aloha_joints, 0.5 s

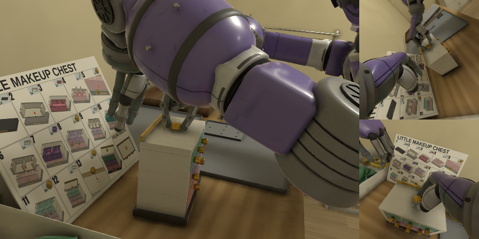R joints 126 15 -85 115 55 -81 107, 472 131 181, -1 37 -93, 100 3 0, 10, tips 15 29 124, 15 62 125, 7 45 62, -10 43 55. L joints 118 69 -63 94 114 -82 -57, 516 297 229, 20 4 -98, -17 99 0, 24, tips 15 -27 124, 21 -66 126, 4 -66 126, -13 -66 121. Torso joints 330. Base. Camera 280 816 426, 25 -92 -32, -95 -29 9
[2.054, 1.212, -1.102, 1.635, 1.987, -1.430, -1.000, 0.25, 0.015, -0.027, 0.124, 0.021, -0.066, 0.126, 0.004, -0.066, 0.126, -0.013, -0.066, 0.121, 2.192, 0.265, -1.477, 2.001, 0.955, -1.417, 1.862, 0.10, 0.015, 0.029, 0.124, 0.015, 0.062, 0.125, 0.007, 0.045, 0.062, -0.010, 0.043, 0.055, 0.330, 0.000, 0.000, 0.000]

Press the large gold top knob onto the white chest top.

[2.054, 1.211, -1.102, 1.634, 1.987, -1.430, -1.000, 0.25, 0.015, -0.027, 0.124, 0.021, -0.066, 0.126, 0.004, -0.066, 0.126, -0.013, -0.067, 0.121, 2.186, 0.265, -1.481, 2.002, 0.949, -1.416, 1.864, 0.00, 0.017, 0.042, 0.121, 0.017, 0.052, 0.123, 0.007, 0.045, 0.062, -0.010, 0.042, 0.056, 0.330, 0.000, 0.000, 0.000]
